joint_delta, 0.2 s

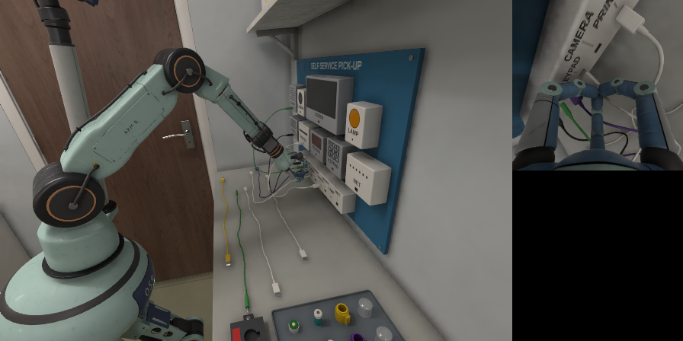R joints -31 41 91 104 -23 93, 607 288 108, 62 0 -78, -78 -7 -62, 2, tips 0 -8 131, 10 5 132, -7 3 133. Torso joints 255. Base. Camera 320 -518 539, 12 90 -42, 98 -17 -9

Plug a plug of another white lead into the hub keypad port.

R499503499479498520498t500504497i490495493m509495492 B500500500
